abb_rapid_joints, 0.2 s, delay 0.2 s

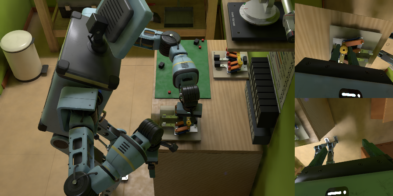R joints 108 87 -69 133 -80 101 -133, 329 -383 221, 0 0 -100, 0 -100 0, 110. L joints 105 -2 -91 76 -99 87 164, 478 -86 81, 0 -1 -100, -100 8 0, 24. Torso joints 427. Base. Camera 417 -1182 1563, -7 64 -76, 100 5 -5
T_ROB_R: MoveAbsJ [108.0,87.3,-68.6,133.4,-79.9,100.9,-132.9], vmax, fine, tool0;
T_ROB_R: g_MoveTo 110.0;
T_ROB_L: MoveAbsJ [105.4,-2.3,-90.7,75.6,-98.7,87.1,163.8], vmax, fine, tool0;
T_ROB_L: g_MoveTo 23.9;
Set_torso [426.6];
Set_base [0.0,0.0,0.0];

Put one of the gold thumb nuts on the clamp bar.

T_ROB_L: MoveAbsJ [104.9,-2.3,-91.0,75.3,-99.1,86.7,163.6], vmax, fine, tool0;
T_ROB_L: g_MoveTo 0.0;
Set_base [-0.1,0.1,0.0];
